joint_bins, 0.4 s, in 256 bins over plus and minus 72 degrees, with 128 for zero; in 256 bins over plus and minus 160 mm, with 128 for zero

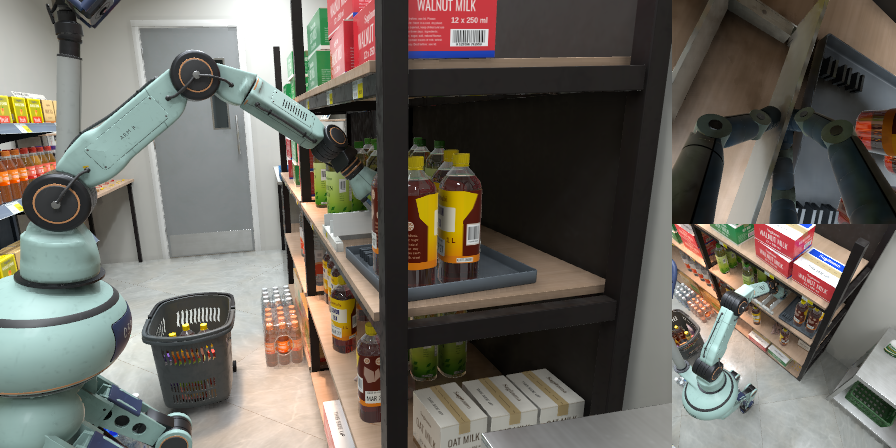R joints -7 35 79 137 -22 -42, 719 33 955, 64 -16 -75, -14 -99 9, 0, tips 0 -11 145, 4 2 146, -6 3 145. Torso joints 221. Base. Camera 292 -1009 1204, 24 94 -24, 97 -26 -4

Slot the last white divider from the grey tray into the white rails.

129 130 124 137 124 118 64 128 128 128 128 128 128 128 128 128 128 128 128 128
